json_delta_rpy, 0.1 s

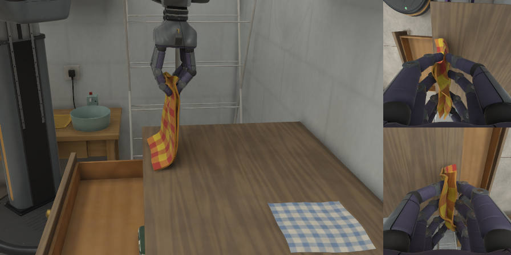R 780 -62 1000, -1 -8 -100, -69 -72 6, 1, tips 22 -9 176, 22 12 177, -22 8 177, -22 -12 176. L 703 16 985, -1 -8 -100, 69 72 -6, 0, tips 22 4 176, 22 -16 177, -22 -12 177, -22 8 175. Camera 1467 -866 1314, -57 73 -38, 79 62 1

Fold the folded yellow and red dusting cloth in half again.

{"right": {"position": {"x": 6.2, "y": 3.7, "z": -5.9}, "rotation": {"roll": 1.1, "pitch": -0.2, "yaw": 0.6}, "grip": 0.00}, "left": {"position": {"x": 4.9, "y": 2.2, "z": -5.9}, "rotation": {"roll": 0.7, "pitch": -0.6, "yaw": 0.9}}}
